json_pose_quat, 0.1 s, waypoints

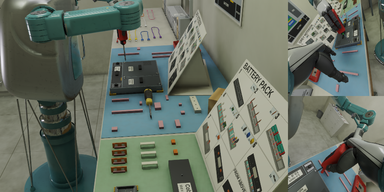R 341 191 196, -4 8 -100, -38 92 9, 35, tips 18 13 124, 21 63 125, 4 63 125. L 323 370 169, 0 0 -100, -63 78 0, 61, tips 15 6 124, 15 -96 127, 6 -43 74. Base. Camera 402 -1372 624, 2 89 -45, 100 -4 -5
{"right": {"position": [0.341, 0.191, 0.196], "rotation": [0.012, 0.197, -0.979, -0.042], "gripper": 0.035, "thumb": [0.018, 0.013, 0.124], "index": [0.021, 0.063, 0.125], "middle": [0.004, 0.063, 0.125]}, "left": {"position": [0.323, 0.370, 0.169], "rotation": [0.001, 0.332, -0.943, 0.000], "gripper": 0.061, "thumb": [0.015, 0.006, 0.124], "index": [0.015, -0.096, 0.127], "middle": [0.006, -0.043, 0.074]}, "base": [0.000, 0.000, 0.000]}

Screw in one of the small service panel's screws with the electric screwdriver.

{"right": {"position": [0.341, 0.184, 0.205], "gripper": 0.020, "thumb": [0.019, 0.057, 0.110], "index": [0.020, 0.034, 0.112], "middle": [0.005, 0.049, 0.119]}, "left": {"position": [0.323, 0.369, 0.169], "index": [0.015, -0.099, 0.126]}}
